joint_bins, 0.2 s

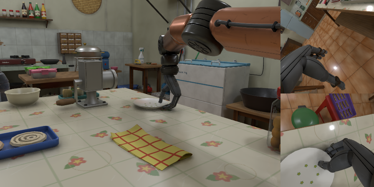R joints 85 59 -62 41 58 82 124, -107 -785 18, 24 -51 -82, -34 75 -57, 15, tips 13 25 104, 18 53 105, 3 53 105, -11 54 102. L joints -43 51 -35 81 -11 26 28, 614 -5 152, 0 0 -100, -100 0 0, 81, tips 13 10 103, 18 -89 104, 3 -89 105, -11 -90 102. Torso joints 17. Camera 437 -160 232, -56 -80 -21, -82 57 1

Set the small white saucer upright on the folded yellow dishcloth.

127 128 128 130 128 127 127 24 128 130 128 128 125 128 128 124 128 128 125 128 128 128 128 128 128 128 128 255 128 128 128 128 128 128 128 128 128 128 128 128 128
